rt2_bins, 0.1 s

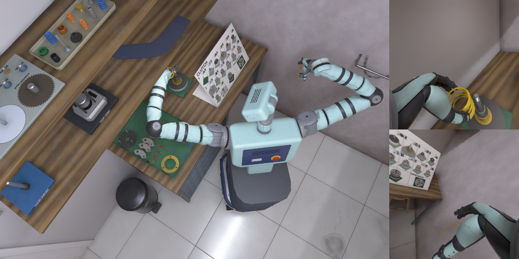R 395 -266 1095, 0 0 -100, 100 0 0, 81, tips 13 -10 103, 18 89 104, 3 89 105. L 538 459 1032, 20 -30 -93, -82 -57 0, 49, tips 13 -8 105, 21 -70 106, 5 -70 105. Base. Camera -341 274 2351, 35 5 -93, -9 -99 -8

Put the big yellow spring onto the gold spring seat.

0 128 128 128 128 128 128 0 128 128 128 128 128 128 128 128 128 135 122 128 128 128 125 146 128 128 128 128 128 128 128 128 128 128 128 128
